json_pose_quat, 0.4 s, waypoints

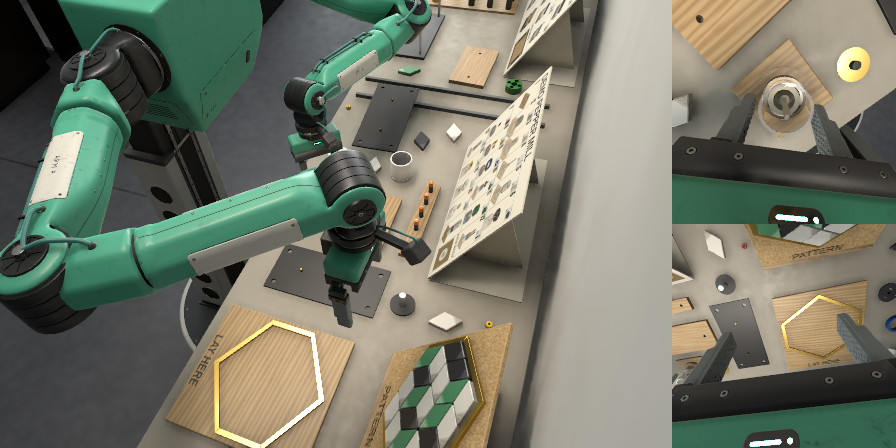R 571 -388 297, 0 0 -100, -1 -100 0, 110. L 318 1 67, 14 -16 -98, -76 -65 0, 61. Base. Camera 764 -790 975, -31 57 -77, 92 37 -10
{"right": {"position": [0.571, -0.388, 0.297], "rotation": [0.000, 1.000, -0.007, -0.001], "gripper": 0.110}, "left": {"position": [0.318, 0.001, 0.067], "rotation": [0.044, 0.902, -0.418, 0.097], "gripper": 0.061}, "base": [0.000, 0.000, 0.000]}

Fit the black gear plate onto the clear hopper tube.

{"right": {"position": [0.547, -0.457, 0.241], "rotation": [-0.001, 0.996, -0.090, 0.002], "gripper": 0.072}, "left": {"position": [0.327, 0.026, 0.133], "rotation": [0.038, 0.907, -0.411, 0.087]}}
